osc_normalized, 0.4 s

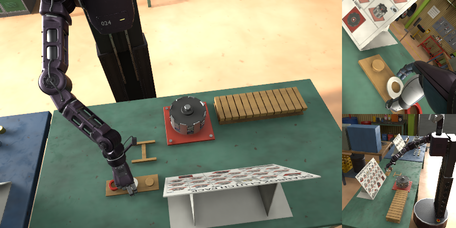R 625 -93 26, 0 0 -100, 99 10 0, 58, tips 12 4 105, 20 75 105, 5 75 105, -8 34 55, -18 33 50. Base. Camera 987 17 912, -57 11 -81, 27 96 -6

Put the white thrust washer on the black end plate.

[0.000, 0.000, 0.000, 0.000, 0.000, 0.000, 0.11, 0.000, 0.068, 0.000, 0.002, -0.077, 0.000, -0.003, -0.075, -0.001, 0.000, 0.000, 0.000, 0.000, 0.000, 0.000, 0.000, 0.000, 0.000]
